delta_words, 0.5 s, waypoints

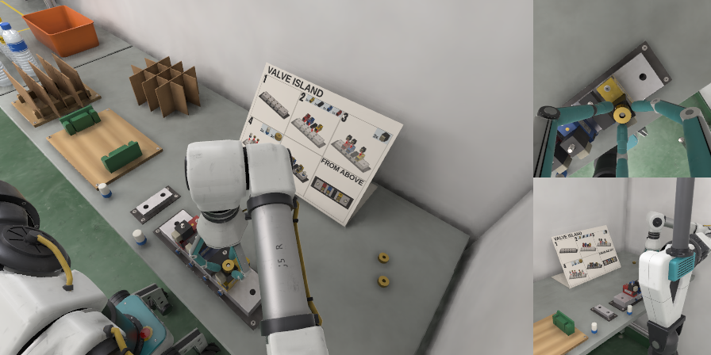R -66 588 275, -1 100 0, -31 0 -95, 30, tips 0 -21 199, 19 11 199, -18 11 199. Base. Camera 696, 2 75 66, 100 -2 0

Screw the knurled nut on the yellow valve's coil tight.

R right 0 tipaway 1 ccw 39 close 1t500500500i499499500m500500500 B500500500
